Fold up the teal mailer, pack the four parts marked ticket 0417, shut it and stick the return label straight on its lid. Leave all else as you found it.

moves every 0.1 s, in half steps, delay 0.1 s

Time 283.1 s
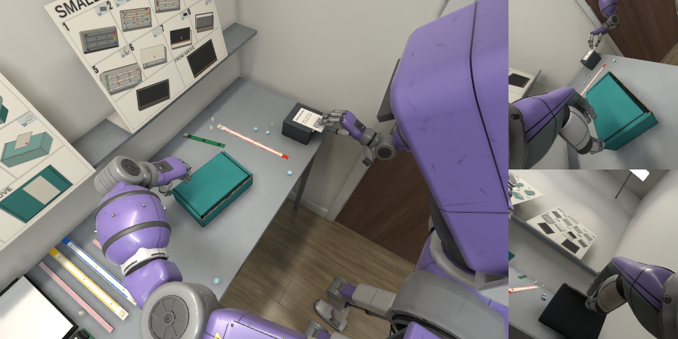C556 R563673414425547547460412525002t515537625i521554625m504553626r487552622e648611377 L446659340485598514434500425039t515480625i521426625m504426626r488425621e474612257

Rt501512496i499495498m500496498r501498499
Rt502522490i499489494m501492496r501496498
Rt504530485i499484492m501489494r501495498
Rt503528486
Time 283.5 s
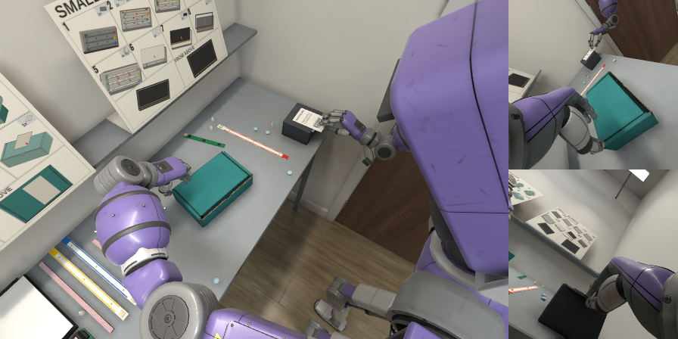C556 R563673414425547547460412525000t515540624i521553625m504553626r488551622e648611377 L446659340485598514434500425039t515480625i521426625m504426626r488425621e474612257

Rt503527487r501495498
hold
hold
R499494498
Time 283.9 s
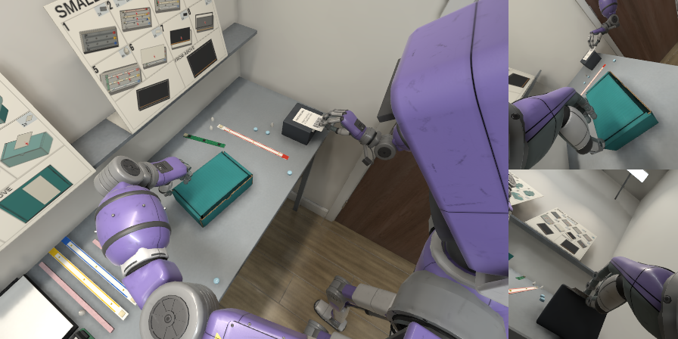C556 R563673415425546547461411525000t516540624i527551624m504552625r488550622e648611377 L446659340485598514434500425039t515480625i521426625m504426626r488425621e474612257

R499482498
R498472499 L500500500
R496468501t504528486i493486493
R494464502
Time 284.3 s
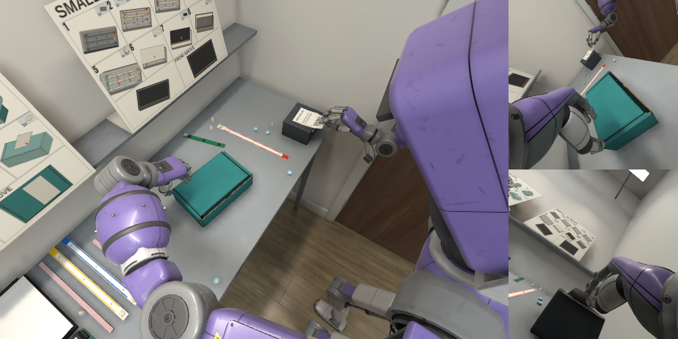C556 R563668415425547547460412525000t515541623i525550624m504552625r488547620e651608375 L446659341485598514434500425039t515480625i521426625m504426626r488425621e474612257

R493460506
R493448504t505526487i503486493
R496436501
R500424500e543474469
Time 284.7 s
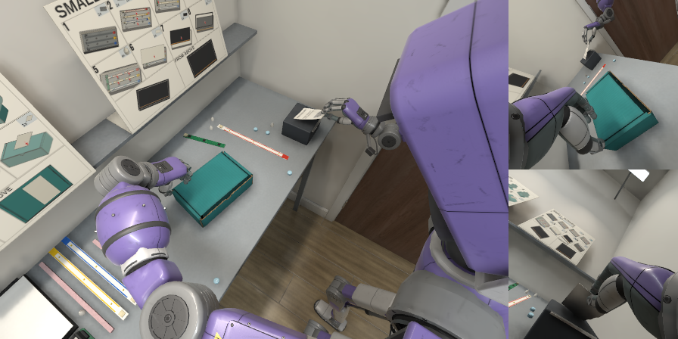C556 R561657415425547547460412525000t519542623i524552625m504551625r488546620e656604372 L446660341485598514434500425039t515480625i521426625m504426626r488425621e474612257

R500426500t500525488i496483492
R500454500
R500482500t498521490i495484492m500492496
Rt497513494i501486494m500497499r499501501
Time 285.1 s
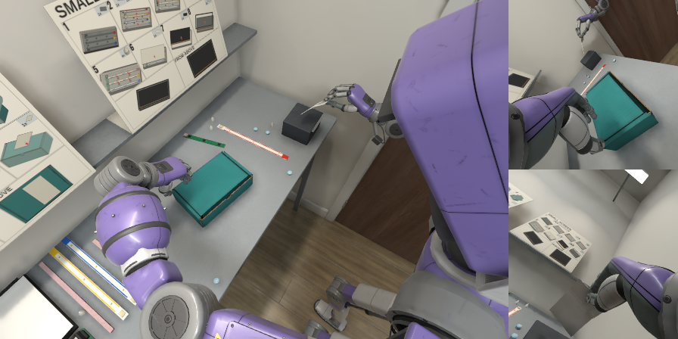C556 R562647415425547547460412525000t520546622i516554625m504548623r488546620e661600367 L446659340485598514434500425039t515480625i521426625m504426626r488425621e474612257

Rt496512495
R495500495t495513494i503484493
R469496471r500499500
R439492447t494515493
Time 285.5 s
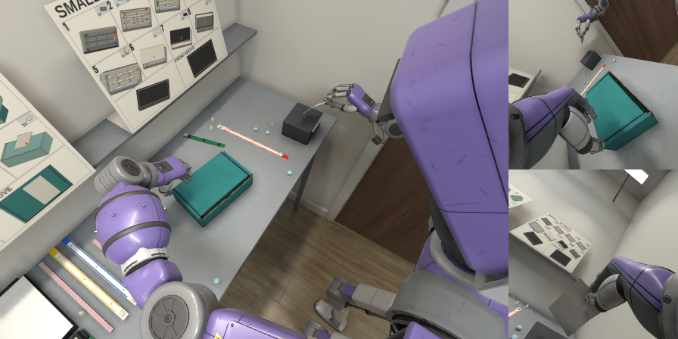C556 R559646413425547547460412525000t520545623i520554625m504549624r488547621e661601368 L446659341485598514434500425039t515480625i521426625m504426626r488425621e474612257

R424492437505498496500t493515493i500483492m500497498r501498499
R419492434510496493500t493517492i500482492
R418494438514496490500t494519490i501481490m501496497
R415496441514496490500i501480491m501496498
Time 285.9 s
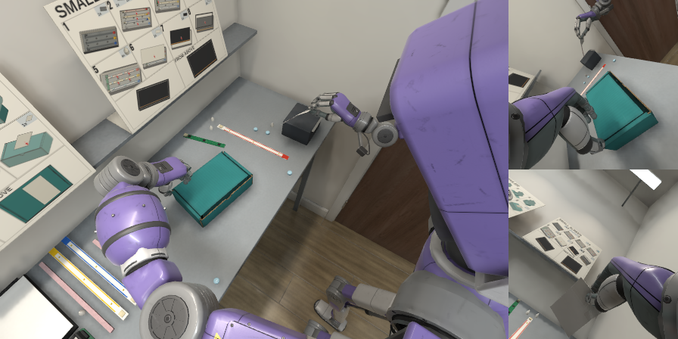C556 R542645400426548548456412519000t520545622i521554625m504549624r488545620e652605374 L446659340485598514434500425039t515480625i521426625m504426626r488425621e474612257

R411498444514496490500t493519491
R412500448512496490500t491515493i499482492m500496499
R410502449512494490500t490512495i498485493m500497499r500501500e412528535
R410502449514494490500t490512494m500497498e405524531
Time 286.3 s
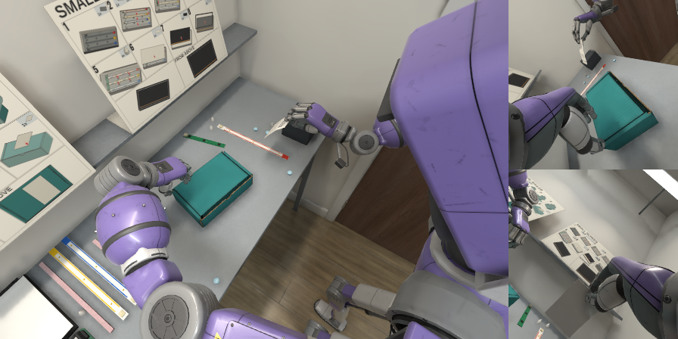C556 R523645389428548550449415510000t519544623i520554625m504549625r489545620e636612383 L446659341485598514434500425039t515480625i521426625m504426626r488425621e474612257

R412504448514496490500e403524526
R414508446514496490500e399526518
R416508445512496490500e397524511
R415508441512496490500e395522503
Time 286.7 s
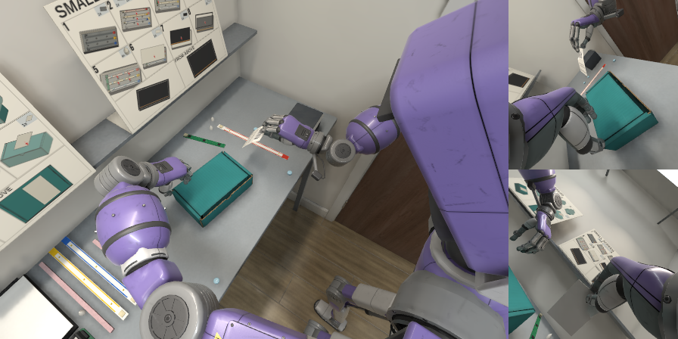C556 R504646377430549553442418499000t518544623i519554625m504550624r489546620e614617387 L446660341485598514434500425039t515480625i521426625m504426626r488425621e474612257

R416510441512496490500t492515493i500483492m501496498e396520494
R418512438512496492500t491514494i500484493r500501500e397518488
R420514438510496493500t492517492i501482492m501495498e397518482
R417514436507496494500t493515493i503483492m500494497e399518473
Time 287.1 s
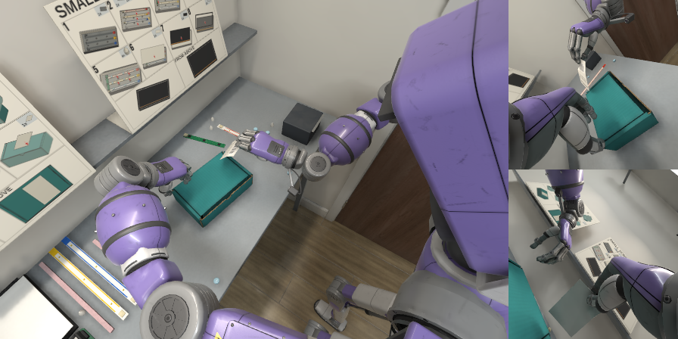C556 R486649365432548555438422491000t514543623i517553625m505552625r489547620e592621385 L446660341485598514434500425039t515480625i521426625m504426626r488425621e474612257

R418512438503498497500e405520465
R425512442502500499500t495519491i502481491m500492496e414520460
R457510465t496522489i503480490m501491495
R486504487
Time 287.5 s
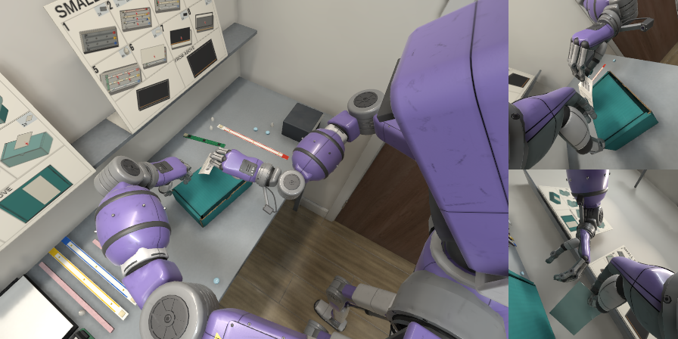C556 R471651354432548556436424489000t514543623i521552625m504553626r489547620e575625378 L446660340485598514434500425039t515480625i521426625m504426626r488425621e474612257

Rt497522489i499484492m501489494
hold
R500500500498500501500t499518491i500486493m500491495
R499502498492510509500t500513495i502488495m500492496r499501500
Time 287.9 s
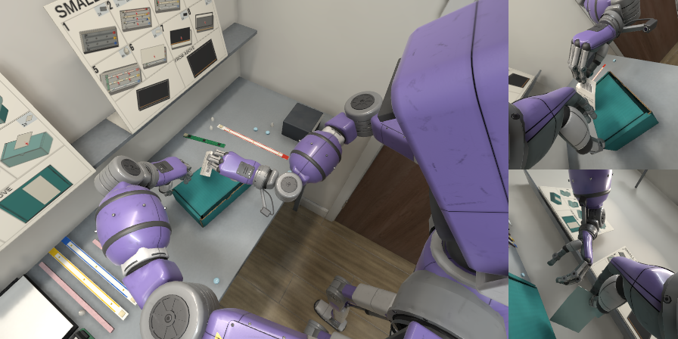C556 R471651354432548556437423490000t510543623i517552624m504553626r489547620e575625378 L446659341485598514434500425039t515480625i521426625m504426626r488425621e474612257

R499502496485518515500t501509497i503490496m500493497r499501501
R498502494482524518500t502507498i502492497m500494497r499502501
R497502497483524520500t503506498i501495498
R496504495481524520500t503506498i500498499m501493496e472534466
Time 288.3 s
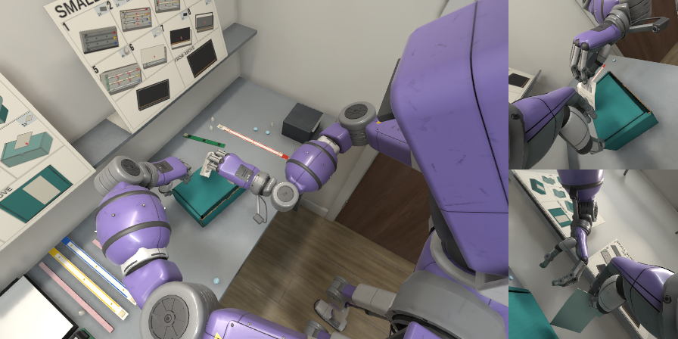C556 R471652353435547560446416508000t510541623i520550624m503553626r487549621e570633372 L446659340485598514434500425039t515480625i521426625m504426626r488425621e474612257

R497504497481524520500t504505498m501494496
R498502494483526520500t504505499m501495497
R498502494483526520500t503504499i500497499m500496498
R496504495482524518500t503504499
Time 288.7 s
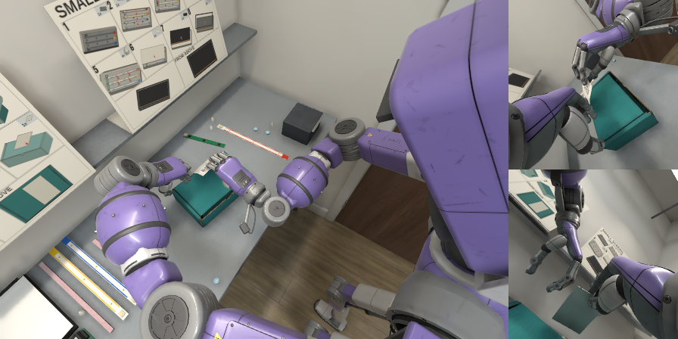C556 R471652352440547565462412528000t512540624i521552624m504552625r487549621e565640364 L446659340485598514434500425039t515480625i521426625m504426626r488425621e474612257

R497502497482522518500i500498499m500497499
R499500498489514512500
hold
hold
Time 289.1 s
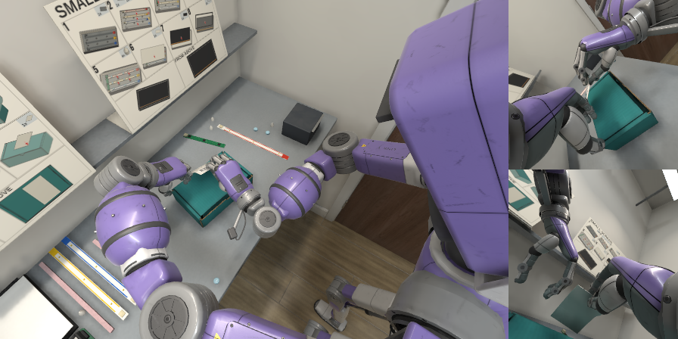C556 R471653352443547567473412540000t513540624i521552624m504552625r487549621e562643359 L446659340485598514434500425039t515480625i521426625m504426626r488425621e474612257

Rt503504499
hold
R499502498503496497500e502490508 L493500506
R501506498507490494500 L487500512
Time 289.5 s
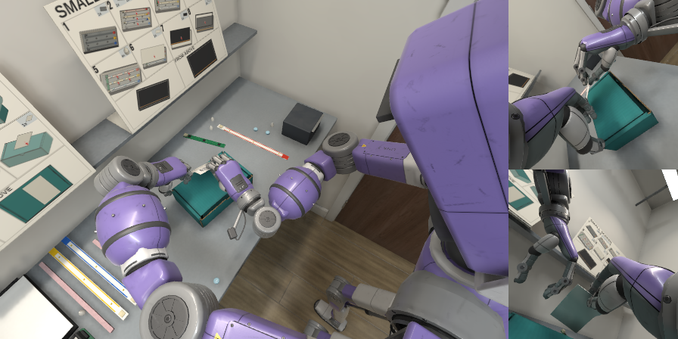C556 R471653351442547567472412538000t514540624i521552624m504551625r487549621e562643360 L446660341485598514434500425039t515480625i521426625m504426626r488425621e475612258

R502508499509486493500 L484500517
R501510498506486492500 L484500517
R501506498506488492500 L484498515
R503508495507488494500 L485500513
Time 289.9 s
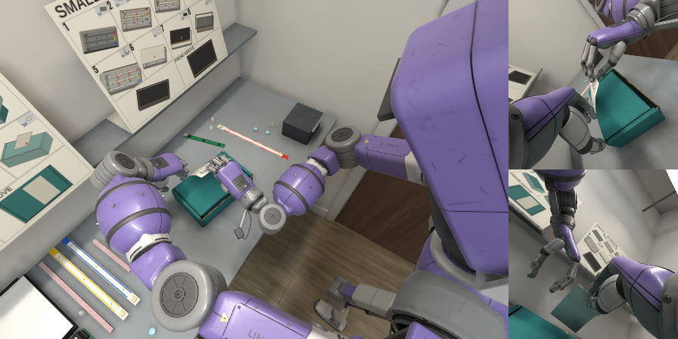C556 R471654351439547564464412530000t514540624i521552624m504551625r487549621e565641363 L442659344485598514434501425039t515480625i521426625m504426626r488425621e478611267

R501506498505492496500 L492500509
hold
hold
hold
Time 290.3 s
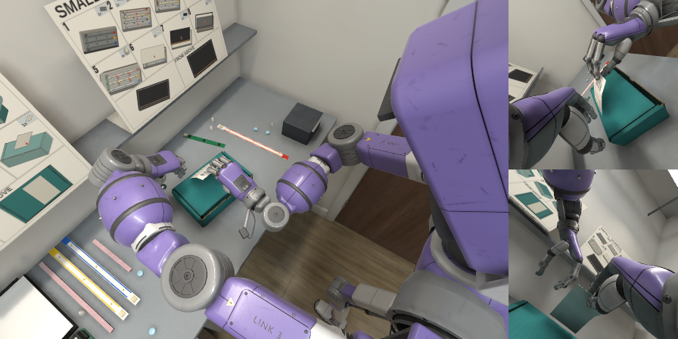C556 R471655351437547563461412527000t514540624i521552624m504551625r487549621e566641364 L441659345485598514434501425039t515480625i521426625m504426626r488425621e480610270

R499504504500502500500t503505499
R500510508500504500500
R500514506500504500500
R500514500
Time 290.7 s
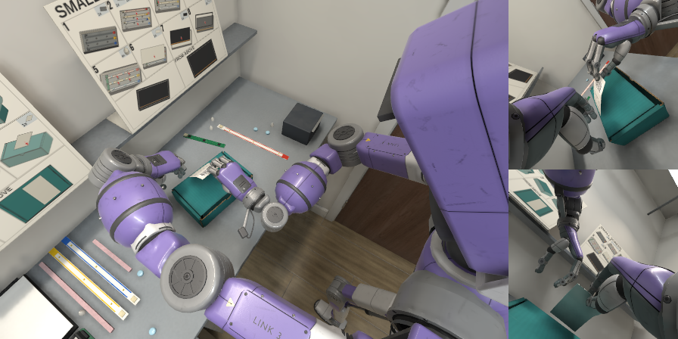C556 R471657352439547564462412528000t515540624i521552624m504551625r487549621e566642364 L441659345485598514434500425039t515480625i521426625m504426626r488425621e480610270

R504518493
R511524488
R515530485e502512493
R516534485e502512493
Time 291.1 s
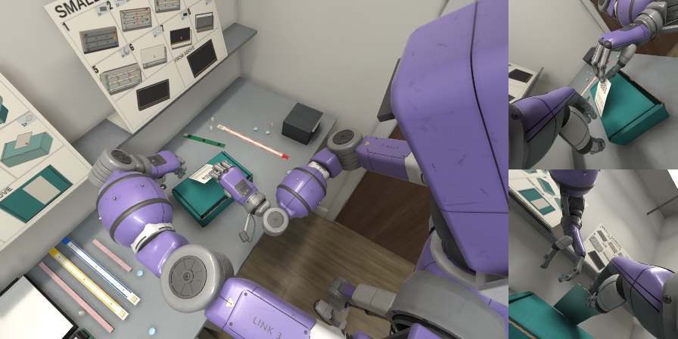C556 R473662350439547564462412528000t516540624i521553624m504551625r487549621e566644362 L441659345485598514434500425039t515480625i521426625m504426626r488425621e480610270

R515532487
R511530488
R508526491
R507520494
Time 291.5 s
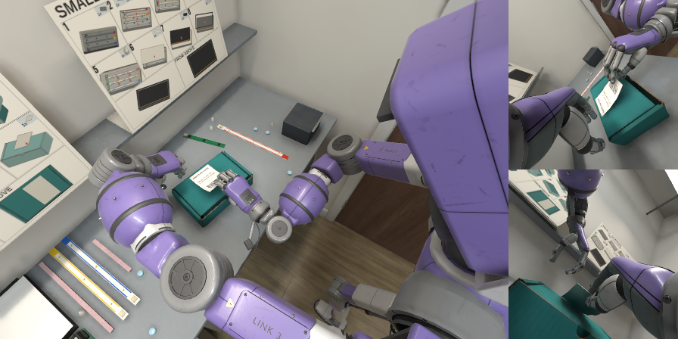C556 R475668347439546564462412528000t516540624i521553624m504551625r487549621e567647360 L441659345485598514434500425039t515480625i521426625m504426626r488425621e479610270

R503510497
hold
hold
Rt500504498
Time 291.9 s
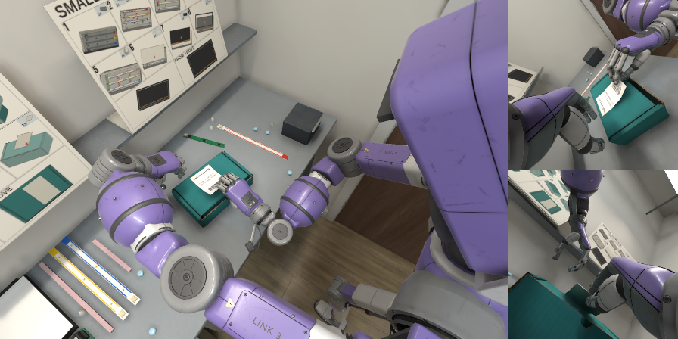C556 R476669347439546564462412528000t516540624i521553624m504551625r487549621e567648360 L441659345485598514434500425039t515480625i521426625m504426626r488425621e479610270

L505502503
L527510523501500498500
L552520543
L566526556501500496500e510516512
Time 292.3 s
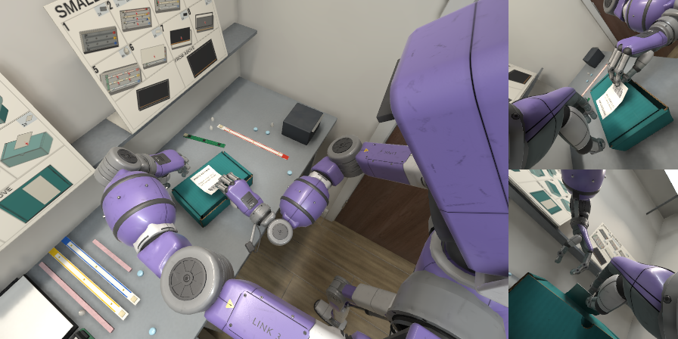C556 R476669347439547564462412528000t516539624i521552624m504551625r487549621e567648360 L447661350486598514434501425039t515480625i521426625m504426626r488425621e480612270

R501500502 L566532556501500496500e514516519
L556544551503500495500e520522526
L545554539
L523546521
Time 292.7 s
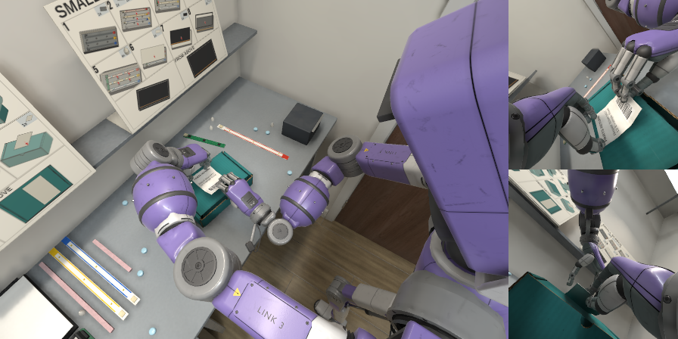C556 R476669347439547564462412528000t516539624i521552624m504551625r487549621e567648360 L459671360489598515434504425039t515480625i521426625m504426626r488425621e484616275

L508530506
L500516500
Lt499501500
L498516499
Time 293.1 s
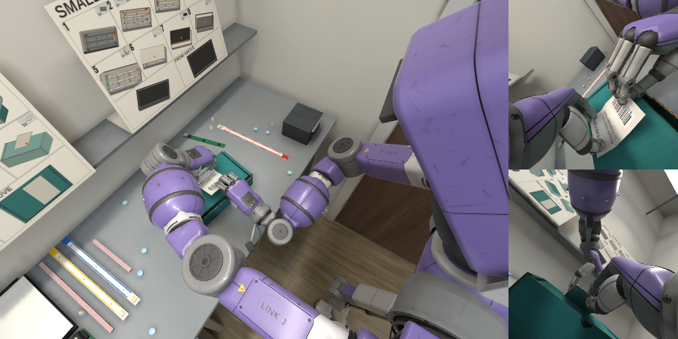C556 R476669347439546564462412528000t516539624i521552624m504551625r487549621e567648360 L460673361488598515434504425040t515481624i521426625m504426626r488425621e485618276

L498516499
Rt499504499i500499500m500499499
R498498501t500501500
R498496501t500499500i500501500m500501500
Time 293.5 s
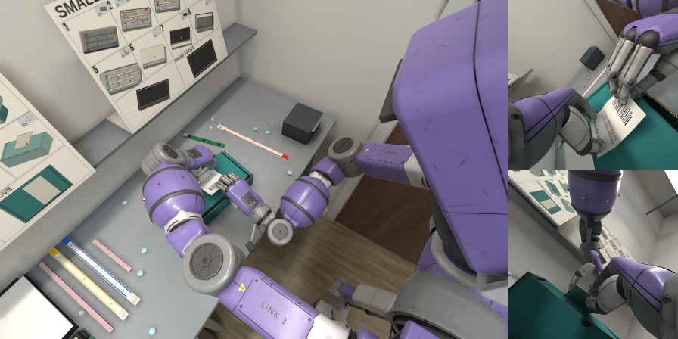C556 R476669347439546564462412528000t516539624i521553625m504551625r487549621e567648360 L460673361488598515434503425040t515481624i521426625m504426626r488425621e485618277

Rt500498500i500501500m500501500r500502500
R502498499t500498500i500503500m500502501r500503500
R512498490t500498500i500503500m500503500r500504500
R522498481t500495500i500506500m500508500r500508500
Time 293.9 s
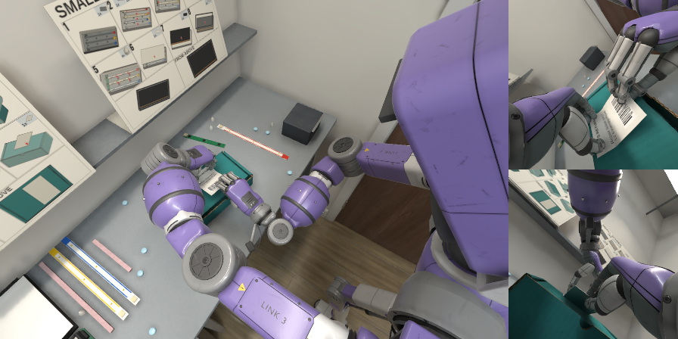C556 R477669346439546564462412528004t517535625i521555625m504553625r487552621e568648360 L460673361488598515434503425040t516480624i521426625m504426626r488425621e485618277

R528496473t498493499i500507500m500510499r500508500e504504499
R534494474t497493499i500507501m500508500r500509501 Lt499502501
R545480483499500498500t498496500r500507501e529512508
R560468499t499500501m500502501e555522518 Lt499503501
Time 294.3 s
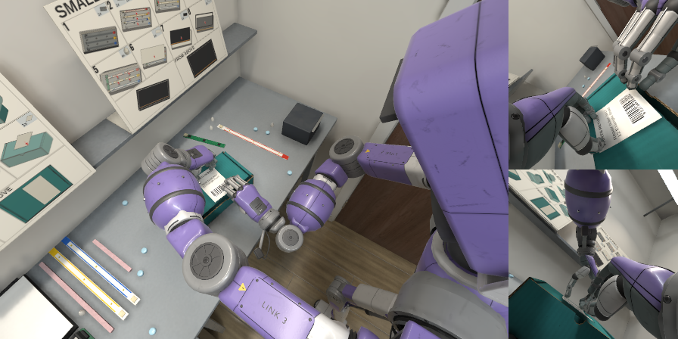C556 R484667341439547564462412528019t515528624i521562625m504562625r487562621e571650360 L460673361488598515434503425037t515478624i521426625m504426626r488425621e485618277

R566460521t500502500r500502500e566514529 Lt499504501
R566460533e574508535
R563458540e576498534 Lt500505501
R561462539e566488535
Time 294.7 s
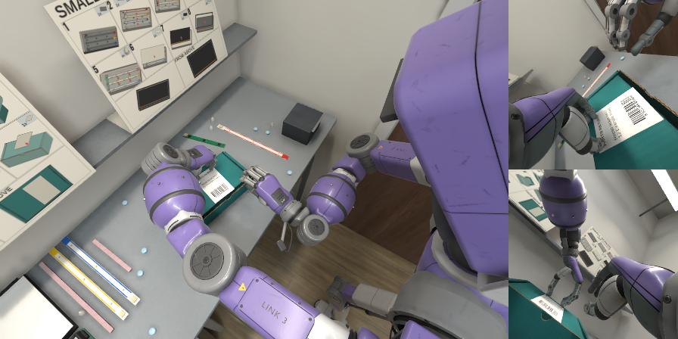C556 R499658346439547564461412528018t515530624i521563625m504563626r487564622e586652367 L460673361488598515434504425038t515479624i521426625m504426626r488425621e485617277

R539478526
R513494511 Lt499505501
Lt500505501
hold
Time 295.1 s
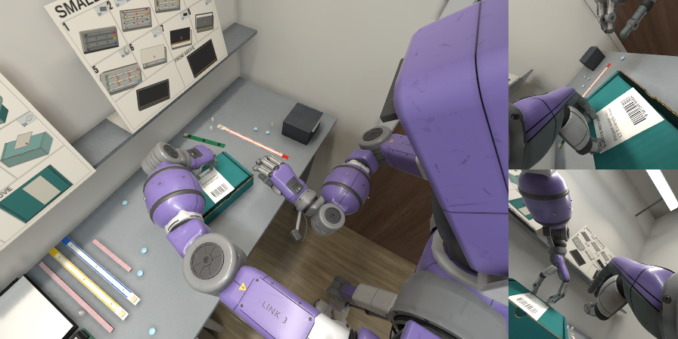C556 R504655349439547564461412528018t515530624i521563625m504563626r487564621e592650370 L460673362488598515434504425038t515479624i521426625m504426626r488425621e485618277

Lt500506501
hold
R494502502
Lt500506501
Lt500507501
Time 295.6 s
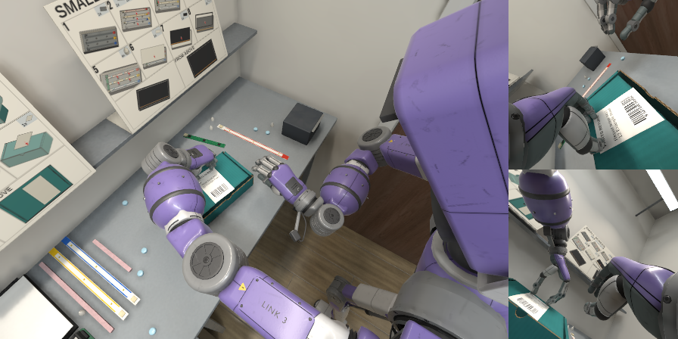C556 R504655350439547564462412528018t515530624i521563625m504563626r487564621e591650370 L460673362488598515434504425039t515480625i521426625m504426626r488425621e485618277

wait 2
L493516496500498500500
L491516498500496500500
L489516499501496498500t499507500
L487516498501496498500t499508500
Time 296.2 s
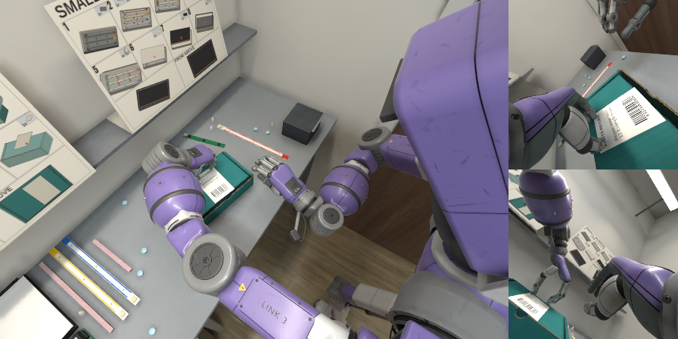C556 R504655349439547564462412528018t515530624i521563625m504563626r487564621e591650370 L460673362488598515436504423039t517480625i521426625m504426626r488425621e485617277

L489516497500494500500t498508500
L489516497t497508501
L491516496502498499500t496509501
Lt495509501
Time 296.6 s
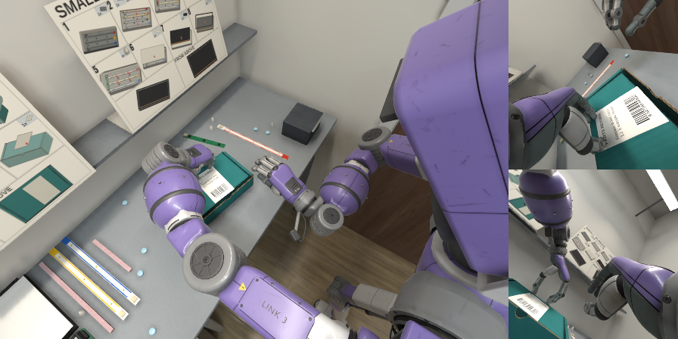C556 R504655350439547564462412528018t515530624i521563625m504563626r487564621e591650370 L459673362487598514438503421039t518480624i521426625m504426626r488425621e485618277

L493516496
R497502503 Lt494509501
hold
L493512496
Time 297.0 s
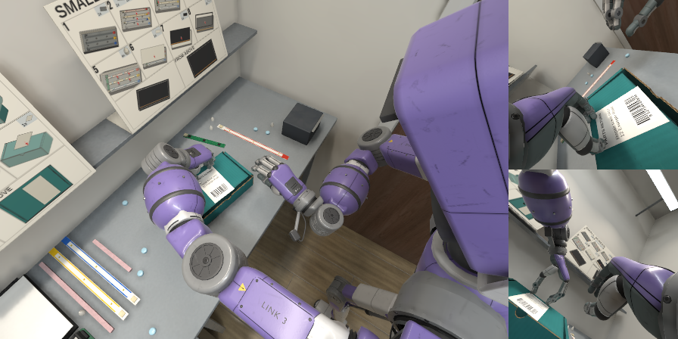C556 R504655350439547564462412528018t515530624i521563625m504563626r487564621e591650370 L459673362487598515438504421040t516481624i521426625m504426626r488425621e485618276

L496496495t495508501
L504480491
L526474474501502498500t500500499
L547484453500504500500t503494499
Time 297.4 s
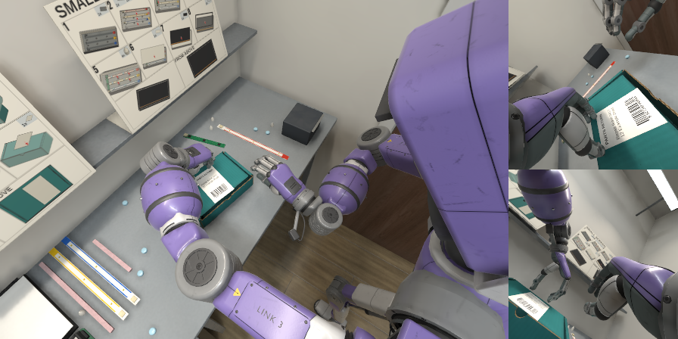C556 R503655350439547564461412528018t515530624i521563625m504563626r487564621e591650370 L461669360487598515438504422047t511488625i521426625m504426626r488425621e481617270

L558494442500506500500t503493499e461502407
L560498441499506498500e472498416
L554514447499506498500e483506432
L542532457499506498500t501499500e493516452
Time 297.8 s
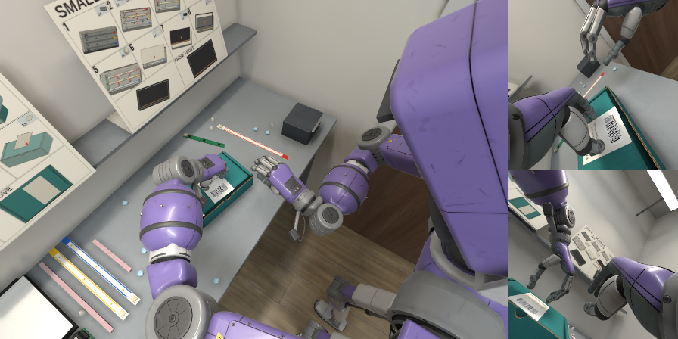C556 R503655350439547564462412528018t515530624i521563625m504563626r487564621e591650370 L473669348487598515435503424041t514482624i521426625m504426626r488425621e474618253

L524538474e499520475
L508526491e502514493
L502514499499502498500e502506501
L499514502499502498500
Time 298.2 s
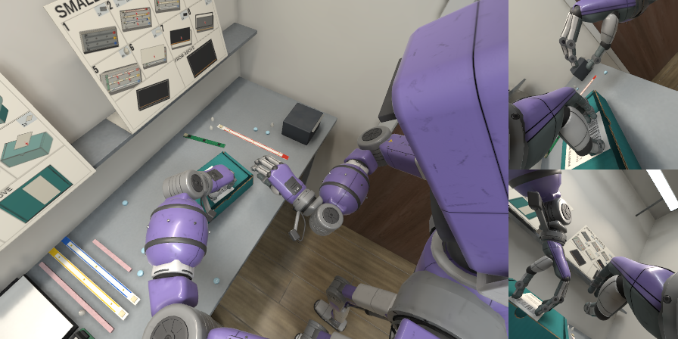C556 R504655350439547564462412528018t515530624i521563625m504563626r487564621e591650370 L476674345488598515434504425041t514482624i521426625m504426626r488425621e474620249

L487512514
L474512526t502498501
L466512535t499498501
L464512535
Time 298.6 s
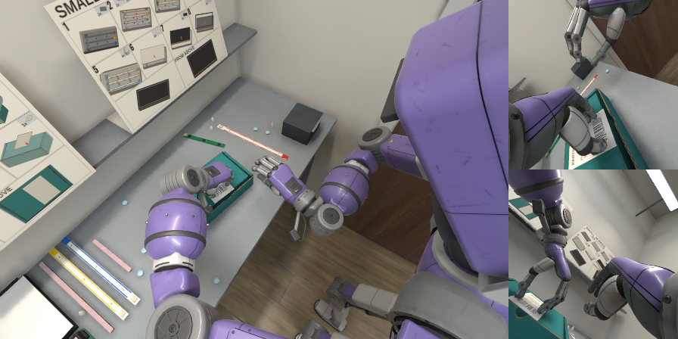C556 R504655350439547564462412528018t515530624i521563625m504563626r487564621e591650370 L472673349489598515434503425040t520481624i521426625m504426626r488425621e475620255

L466514535t495499500
L464512533t493500500
L464512535t492500500
L464512535t492501500
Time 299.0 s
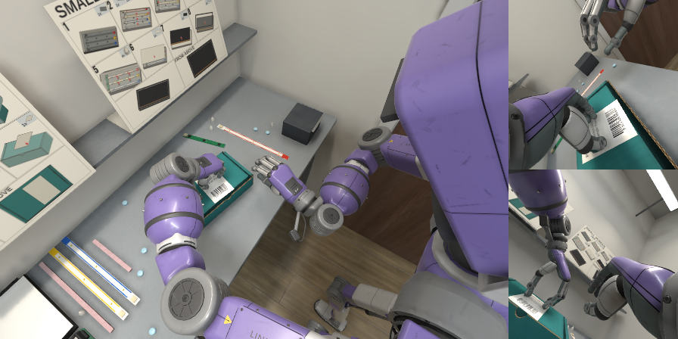C556 R504655350439547564461412528018t515530624i521563625m504563626r487564621e591650370 L466673356489598514434504425038t518479624i521426625m504426626r488425621e479620266

L466510535t493502500
L469506530
L479492521t495503500
L492476509t497503501
